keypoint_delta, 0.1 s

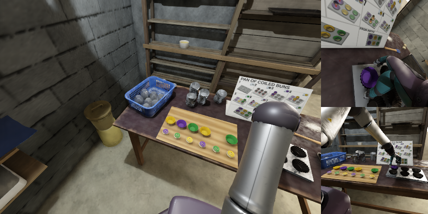R 651 687 438, 0 100 0, 94 0 34, 91, tips 15 -6 124, 24 100 125, 6 99 125, -10 40 66, -22 39 60. Camera 743, 0 71 71, 100 0 0

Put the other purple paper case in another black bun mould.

R477474505505500498494500502t500500500i500500500m500500500r500500499l500500500
